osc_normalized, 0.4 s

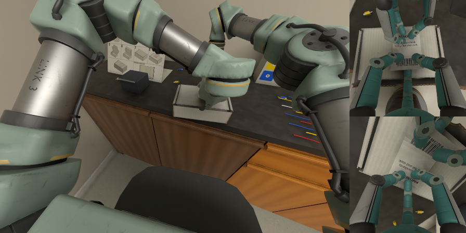R 582 -26 88, -13 -1 -99, -3 100 0, 12, tips 0 -14 147, 13 8 147, -10 7 146. L 504 -33 106, 72 1 -70, 35 -87 34, 21, tips 0 18 147, 16 -9 146, -18 -10 147. Base. Head 13 46. Camera 103 18 378, 68 15 -72, 22 -98 0

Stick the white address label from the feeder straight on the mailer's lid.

[-0.001, 0.002, -0.002, 0.000, 0.000, 0.000, 0.66, 0.000, -0.007, 0.002, 0.000, 0.000, 0.000, -0.013, 0.004, 0.001, 0.001, 0.000, 0.002, 0.000, 0.000, 0.000, 0.67, 0.000, 0.000, 0.000, 0.000, 0.000, 0.000, 0.002, -0.003, 0.002, 0.000, 0.000, 0.000, 0.000, 0.000]
